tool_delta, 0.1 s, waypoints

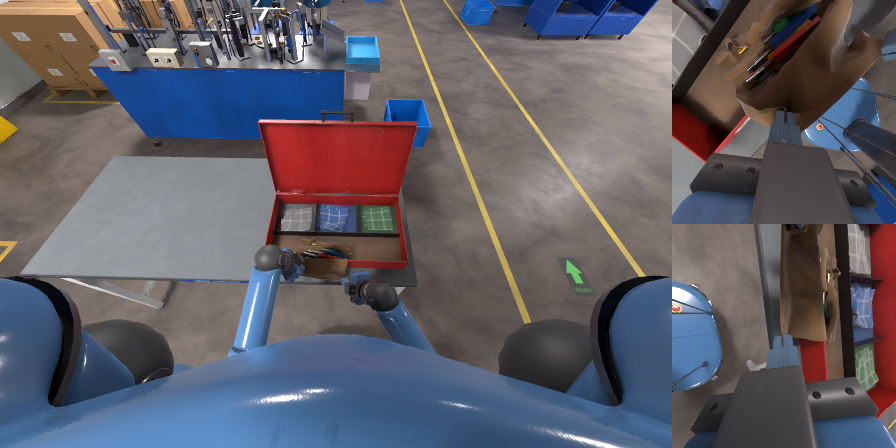R 38 785 250, -39 80 46, -4 -51 86, 2. L -130 768 290, 21 95 23, 50 10 -86, 3. Base. Head 0 58. Camera 1671, 0 85 53, 100 0 0

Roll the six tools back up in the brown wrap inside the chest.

R494496501501497500498 L496498501500498502497 B501500500
